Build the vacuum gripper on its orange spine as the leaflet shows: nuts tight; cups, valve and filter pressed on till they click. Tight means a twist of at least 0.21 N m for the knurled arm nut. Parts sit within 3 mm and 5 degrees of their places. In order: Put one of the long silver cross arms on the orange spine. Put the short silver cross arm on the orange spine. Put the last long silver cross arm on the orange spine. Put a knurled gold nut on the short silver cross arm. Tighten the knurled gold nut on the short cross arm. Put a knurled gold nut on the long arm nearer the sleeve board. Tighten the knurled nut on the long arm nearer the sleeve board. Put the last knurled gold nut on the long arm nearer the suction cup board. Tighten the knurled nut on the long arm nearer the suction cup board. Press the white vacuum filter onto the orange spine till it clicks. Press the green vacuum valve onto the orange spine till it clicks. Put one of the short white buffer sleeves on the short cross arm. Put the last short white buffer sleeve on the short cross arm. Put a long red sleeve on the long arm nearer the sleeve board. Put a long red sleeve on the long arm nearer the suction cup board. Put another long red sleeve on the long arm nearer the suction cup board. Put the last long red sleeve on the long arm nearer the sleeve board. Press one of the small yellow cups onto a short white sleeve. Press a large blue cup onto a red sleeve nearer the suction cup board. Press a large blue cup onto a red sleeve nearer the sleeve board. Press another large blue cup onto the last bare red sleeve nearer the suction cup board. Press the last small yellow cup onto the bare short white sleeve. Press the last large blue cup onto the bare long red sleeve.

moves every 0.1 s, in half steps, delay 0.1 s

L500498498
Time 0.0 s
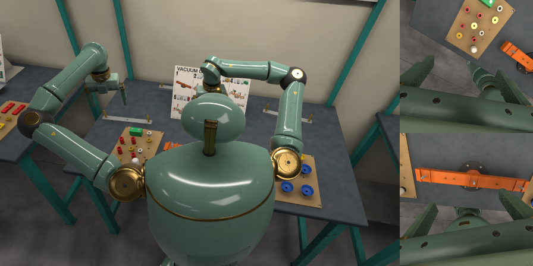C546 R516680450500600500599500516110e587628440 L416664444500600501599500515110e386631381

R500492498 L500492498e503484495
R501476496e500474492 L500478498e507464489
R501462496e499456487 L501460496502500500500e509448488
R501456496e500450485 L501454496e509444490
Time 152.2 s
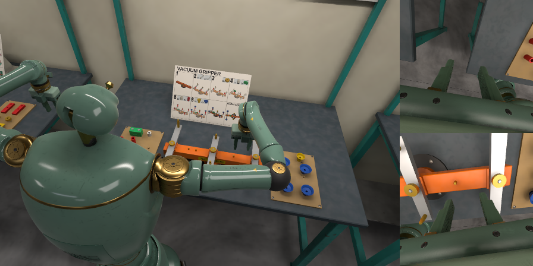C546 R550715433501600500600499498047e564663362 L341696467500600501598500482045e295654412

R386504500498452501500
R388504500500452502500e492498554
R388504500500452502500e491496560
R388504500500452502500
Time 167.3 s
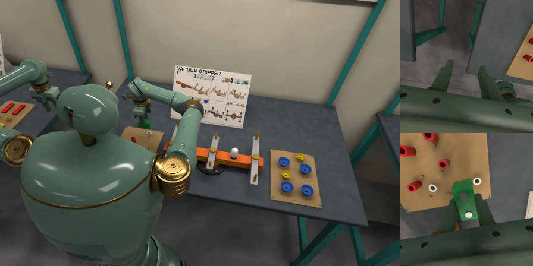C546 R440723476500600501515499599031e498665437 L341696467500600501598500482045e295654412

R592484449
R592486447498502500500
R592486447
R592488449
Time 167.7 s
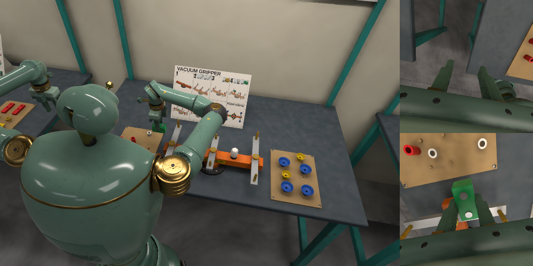C546 R459719466499600501516499599031e520663430 L341696467500600501598500482045e295654412

R592490449498502500500
R592492449
R592498449498502500500
R587508450
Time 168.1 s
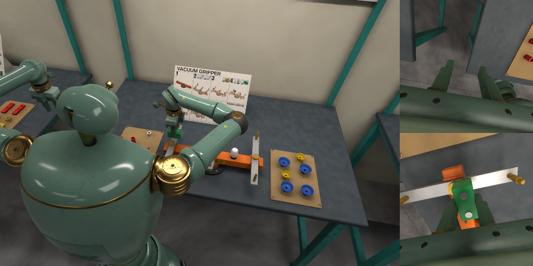C546 R479717455499600500517500599031e538661417 L341696467500600501598500482045e295654412

R578518454
R554526468
R527530484
R510520494
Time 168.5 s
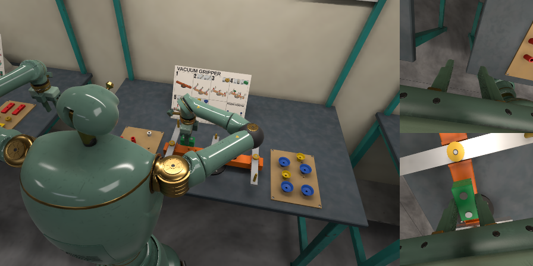C546 R493722447499600500517500598031e550663403 L341696467500600501598500482045e295654412

hold
R500498500500502500500
hold
hold
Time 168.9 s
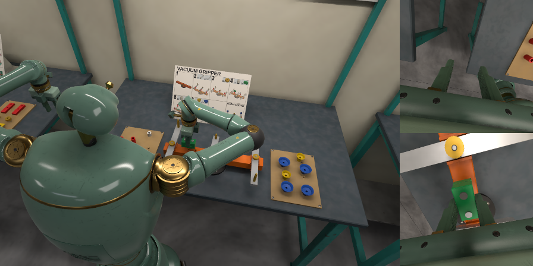C546 R494723447499600500518501598031e551664402 L341696467500600501598500482045e295654412

R511506497
R520510495
R522512495
R515512498
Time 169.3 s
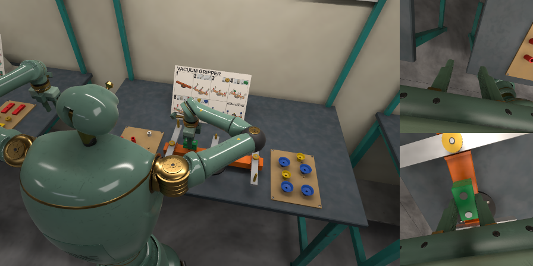C546 R496725446499600499518501598031e552665400 L341696467500600501598500482045e295654412

R509516498
R502518499
R500520500
R500520500
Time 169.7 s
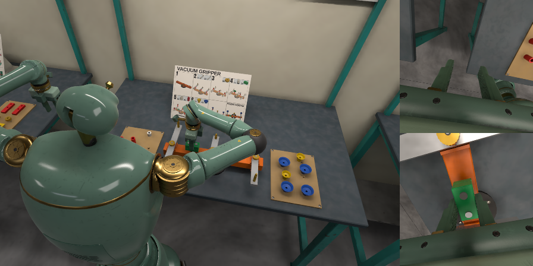C546 R498729446499600499518501598031e553666399 L341696467500600501598500482045e295654412

R500518498502500500500
R500514498
hold
hold
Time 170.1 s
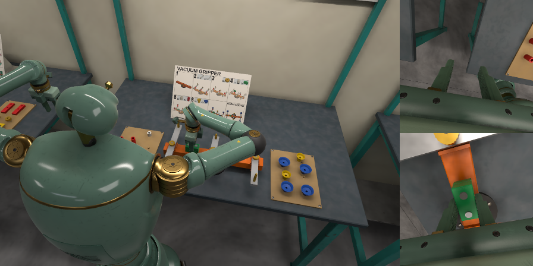C546 R498731446500600500518500598031e553668399 L341696467500600501598500482045e295653412

hold
R500504500
R500496500
hold
R500494498
hold
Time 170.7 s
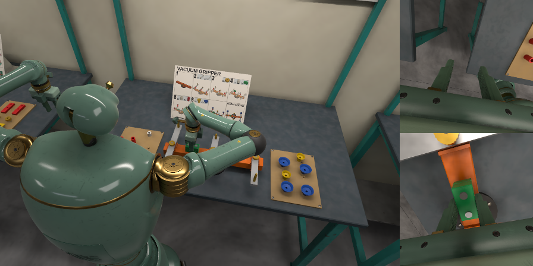C546 R498731446500600500518500598031e553668399 L341696467500600501598500482045e295654412

hold
R500496500500500500516
hold
hold
hold
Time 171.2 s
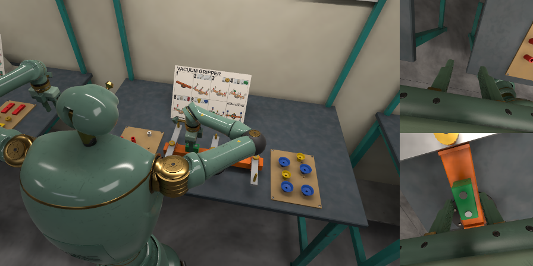C546 R498731446500600500518500598047e553667399 L341696467500600501598500482045e295653412

hold
hold
R493472502
R481448510
R456448528
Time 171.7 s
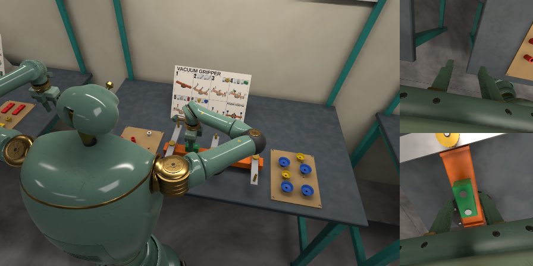C546 R497727447500600500518500598047e552667399 L341696467500600501598500482045e295654412

R433466545500500500490e451480568
R418490555
R413512558
R411526556
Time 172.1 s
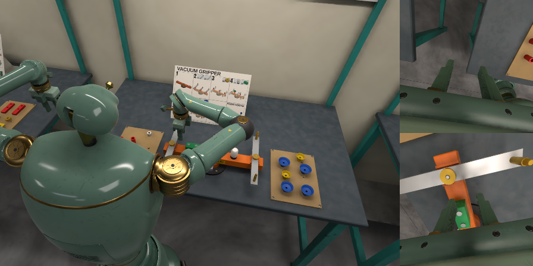C546 R482722457500600500518500598037e543663412 L341696467500600501598500482045e295654412

R413532556
R415536557
R415536557
R413538556
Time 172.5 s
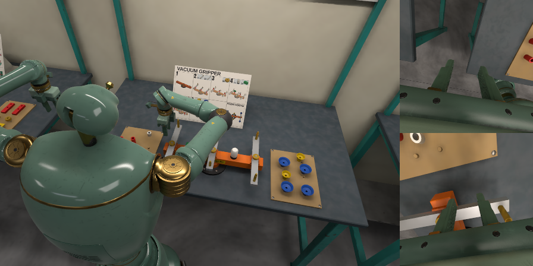C546 R463729469500600499518501598037e525667427 L341696467500600501598500482045e295654412

R413540556
R418542553
R425542549
R445538535502500500500
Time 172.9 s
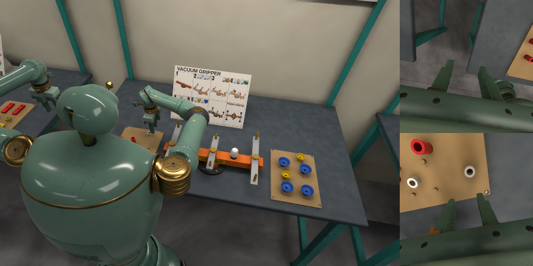C546 R445737481500600499518501598037e504672435 L341696467500600501598500482045e295654412

R468530521
R487518511
hold
hold
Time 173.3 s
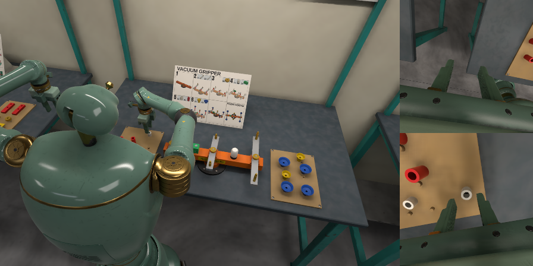C546 R439743485500600500518500598037e491676436 L341696467500600501598500482045e295654412

hold
R500520500
R500540500
R500540498
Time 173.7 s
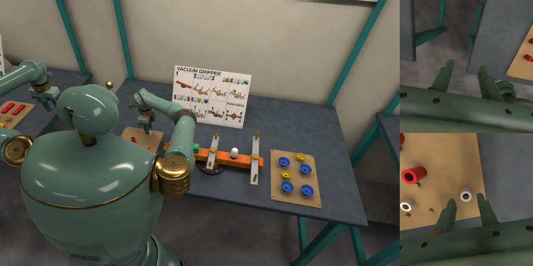C546 R439746485500600500518500598037e491677436 L341696467500600501598500482045e295654412

R500524498
R500512498
hold
hold
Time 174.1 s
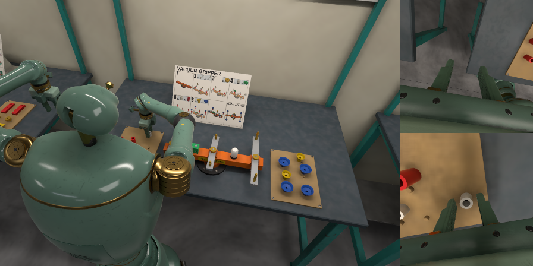C546 R439750485500600500518500598037e490681435 L341696467500600501598500482045e295654412

R500498500500500500473
hold
hold
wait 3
R502470499
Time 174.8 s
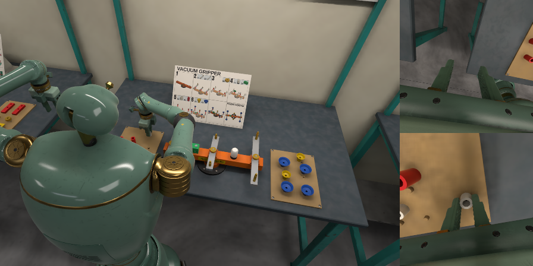C546 R439750485500600500518500598021e490681435 L341696467500600501598500482045e295654412

R504438499
R511414497
R520406493500502500500
R538406489
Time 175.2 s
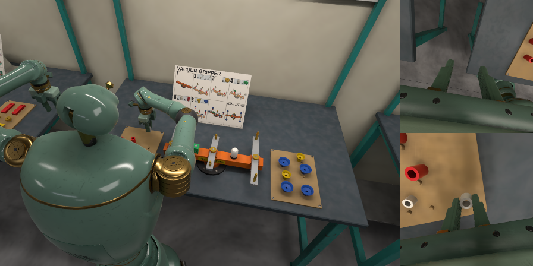C546 R440739485500600500518500598021e493674436 L341696467500600501598500482045e295654412

R556414483498502500500
R573428480498504500500
R585444476498506500500
R595460475498506500500
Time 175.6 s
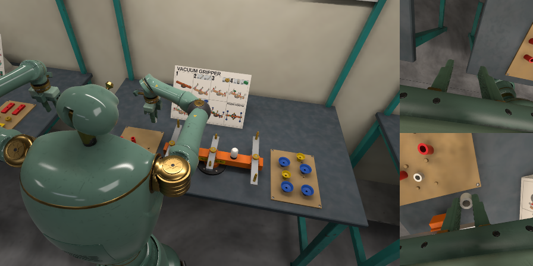C546 R451721482500600501520499598021e507663435 L341696467500600501598500482045e295654412

R600474474498506500500
R602482473498506500500
R605486471498506500500
R605488471498506500500
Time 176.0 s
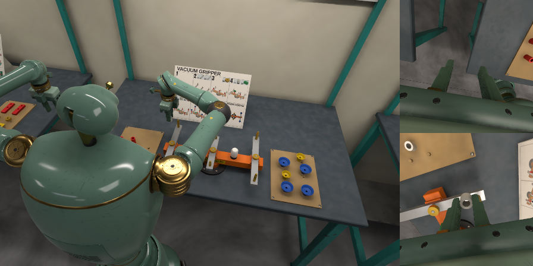C546 R472714477500600501525500597021e525659427 L341696467500600501598500482045e295654412

R605490471500506500500
R602490473500506500500
R604490473499506498500
R602494473499506498500
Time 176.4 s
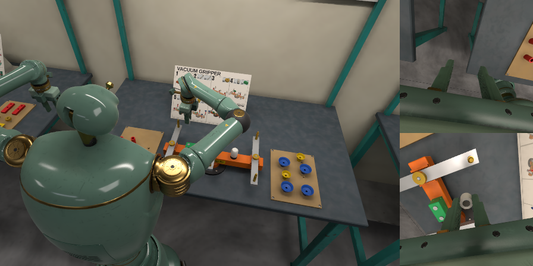C546 R497711470499600501530500596021e544657411 L341696467500600501598500482045e295654412

R602498473498506500500
R598508474498506500500
R589520475
R560528484500502498500
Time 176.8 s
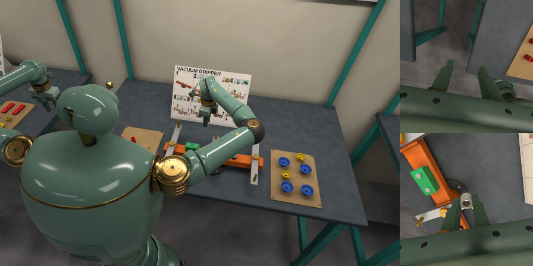C546 R516712465499600500533500594021e551657401 L341696467500600501598500482045e295654412

R529528493
R511518497500502500500
hold
hold
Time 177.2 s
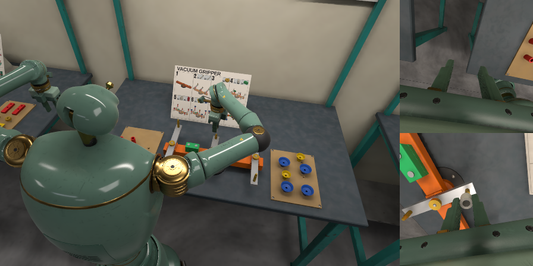C546 R525717463500600500535500594021e554660396 L341696467500600501598500482045e295654412

hold
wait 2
R498500500
R498500501
hold
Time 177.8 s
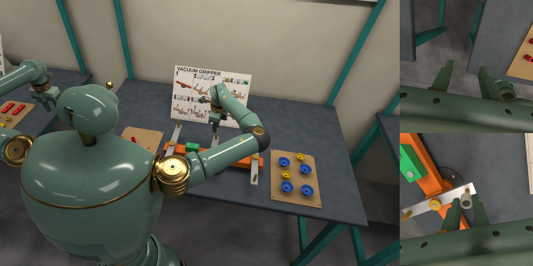C546 R525717463500600500535500594021e554660396 L341696467500600501598500482045e295654412

hold
hold
R507510496
R512520495
